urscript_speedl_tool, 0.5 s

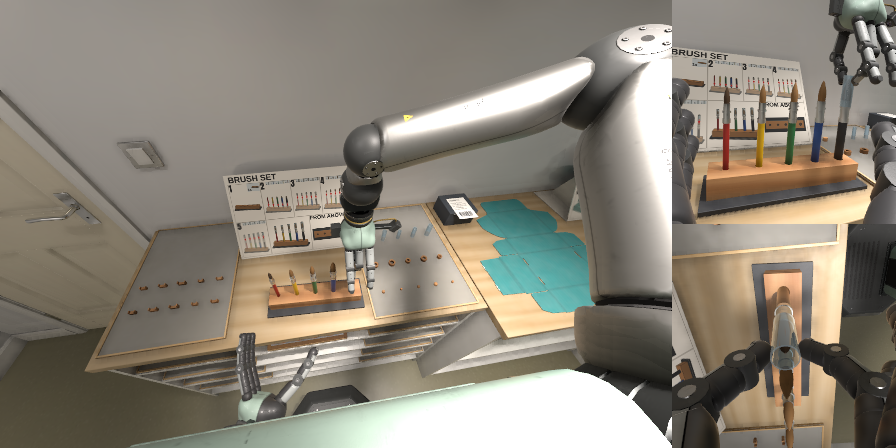R 46 486 320, 0 100 -1, 15 -1 -99, 18, tips 0 -18 145, 23 78 145, 0 18 146, -23 83 144. L -124 537 122, 19 -31 93, 98 0 -20, 126, tips 0 76 145, 23 -74 147, 0 -74 147, -23 -74 147. Base. Head -8 48. Camera 701, 0 74 67, 100 0 0

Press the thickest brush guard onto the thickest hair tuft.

speedl(in_tool([0.000, 0.000, -0.002, 0.00, 0.00, 0.00]), a=5) # right
rq_move(204) # right
set_thumb([0.000, -0.022, 0.004]) # right
set_index([0.000, 0.008, -0.003]) # right
set_middle([0.000, 0.025, 0.005]) # right
set_ring([0.000, -0.003, 0.004]) # right
speedl(in_tool([0.000, 0.000, 0.000, 0.00, 0.00, 0.00]), a=5) # left
rq_move(0) # left
set_thumb([0.000, 0.000, 0.000]) # left
set_index([0.000, 0.000, 0.000]) # left
set_middle([0.000, 0.000, 0.000]) # left
set_ring([0.000, 0.000, 0.000]) # left
set_base([0.000, 0.000, 0.000])
set_head([0.00, 0.00])
